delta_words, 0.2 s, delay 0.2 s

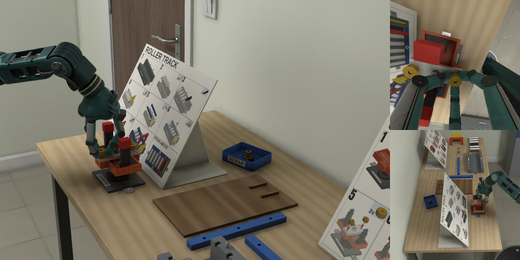R -226 553 1202, -1 100 1, -98 -1 -22, 19, tips 0 -18 153, 15 9 152, -16 9 153. Base. Camera 646, 0 38 92, 100 -1 0

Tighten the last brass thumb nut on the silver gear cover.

R up 1 away 1 tipnear 1 cw 17 tipright 1 close 15t500512495i487493493m514491493 B500500500
